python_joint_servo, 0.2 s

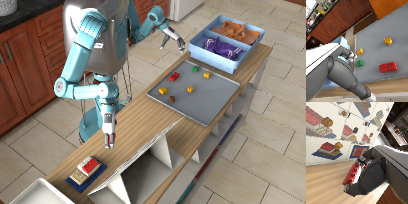R joints -18 28 46 126 10 -99 55, 245 -587 889, 1 0 -100, 16 -99 0, 59, tips 15 11 124, 21 85 126, 5 85 125. L joints 22 -6 -35 131 -19 -115 24, 404 65 950, 0 0 -100, -100 0 0, 96, tips 15 12 123, 21 -106 124, 4 -106 125. Torso joints 310. Base. Camera 554 -1336 1915, -12 70 -71, 98 20 3
right.servo_j([-0.322, 0.492, 0.804, 2.205, 0.179, -1.731, 0.953])
right.gripper.move(0.059)
right.move_thumb(0.015, 0.011, 0.124)
right.move_index(0.021, 0.085, 0.126)
right.move_middle(0.005, 0.085, 0.125)
left.servo_j([0.391, -0.101, -0.610, 2.291, -0.324, -2.007, 0.411])
left.gripper.move(0.096)
left.move_thumb(0.015, 0.012, 0.123)
left.move_index(0.021, -0.106, 0.124)
left.move_middle(0.004, -0.106, 0.125)
torso.move(0.310)
base.move(0.000, 0.000, 0.000)

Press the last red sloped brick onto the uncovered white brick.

right.servo_j([-0.289, 0.518, 0.896, 2.056, 0.096, -1.800, 1.074])
right.gripper.move(0.044)
right.move_thumb(0.016, 0.024, 0.124)
right.move_index(0.021, 0.076, 0.125)
right.move_middle(0.005, 0.079, 0.124)
left.servo_j([0.392, -0.101, -0.611, 2.292, -0.325, -2.008, 0.411])
